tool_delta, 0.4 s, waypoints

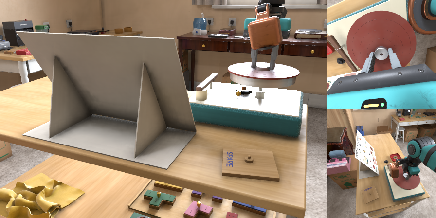R 272 181 804, 0 100 0, 88 0 -47, 38. Camera 341, -1 36 93, 100 2 0

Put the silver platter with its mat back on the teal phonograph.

R500501515500500500464
